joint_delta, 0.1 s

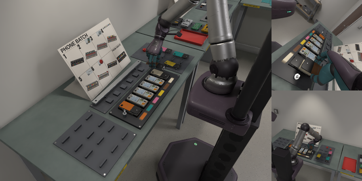R joints 33 31 8 105 32 65 -136, 422 -79 68, 0 0 -100, -1 100 0, 40, tips 15 19 124, 24 74 125, 6 75 125, -10 42 56, -22 41 51. Torso joints 680. Camera 5 819 737, 39 -64 -67, -85 -52 0

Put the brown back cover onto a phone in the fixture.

R482453522583526453505485t501512498i498493499m500494499r500500500l501500501
